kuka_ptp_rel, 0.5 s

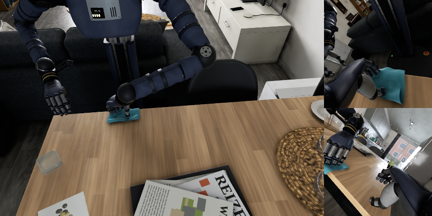R joints -49 43 -4 131 -1 -11 33, 315 -210 64, 39 26 -88, 84 30 46, 53, tips 15 13 124, 21 81 125, 4 81 125, -13 82 122, -28 84 109. L joints 53 28 -90 99 91 -67 -77, 315 20 15, 0 0 -100, 78 62 1, 46, tips 15 -17 124, 21 -78 125, 4 -77 125, -13 -78 121, -27 -80 109. Torso joints 722. Camera 985 172 722, -69 3 -72, 7 100 -3

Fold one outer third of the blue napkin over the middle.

R: PTP_REL {A1 -0.07, A2 -0.03, A3 0.03, A4 0.01, A5 -0.03, A6 0.05, A7 -0.01}
R: GRIP(53.5)
L: PTP_REL {A1 0.63, A2 0.66, A3 0.37, A4 2.27, A5 -0.04, A6 -0.52, A7 1.76}
L: GRIP(44.2)
